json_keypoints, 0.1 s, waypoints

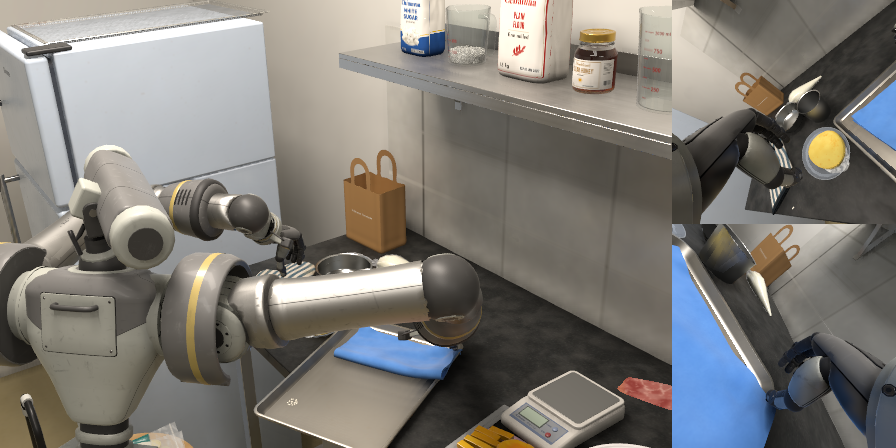R 559 -511 42, 34 -19 -92, 94 3 34, 34, tips 13 17 104, 18 63 105, 3 63 105, -11 63 102, -23 65 92. L 557 -175 188, 15 5 -99, -93 34 -12, 36, tips 12 -15 104, 18 -63 105, 3 -64 105, -11 -64 103, -23 -66 92. Camera -757 -597 886, 89 22 -41, 21 -98 -5
{"right": {"points": [518.2, -487.6, 152.6, 534.1, -511.8, 33.1, 584.7, -510.1, 51.6], "thumb": [12.8, 16.7, 104.3], "index": [17.6, 63.4, 105.5], "middle": [3.4, 63.0, 105.5], "ring": [-10.8, 63.3, 102.1], "little": [-23.3, 64.7, 92.1]}, "left": {"points": [539.1, -180.7, 306.7, 530.6, -165.2, 184.7, 583.1, -184.0, 191.6], "thumb": [12.2, -14.8, 104.3], "index": [17.7, -63.4, 105.4], "middle": [3.4, -63.6, 105.4], "ring": [-10.8, -63.9, 102.6], "little": [-22.9, -66.1, 91.9]}}

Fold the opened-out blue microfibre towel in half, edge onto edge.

{"right": {"points": [519.3, -487.6, 151.4, 533.6, -511.7, 31.4, 586.8, -509.9, 50.7], "thumb": [12.6, 13.7, 105.2], "index": [17.5, 63.5, 105.4], "middle": [3.4, 62.9, 105.5], "ring": [-10.8, 63.1, 102.1], "little": [-23.2, 64.8, 92.1]}, "left": {"points": [540.2, -181.4, 307.4, 531.9, -165.9, 185.5, 583.7, -184.5, 192.2], "thumb": [12.4, -15.3, 104.3], "little": [-23.0, -65.4, 91.9]}}
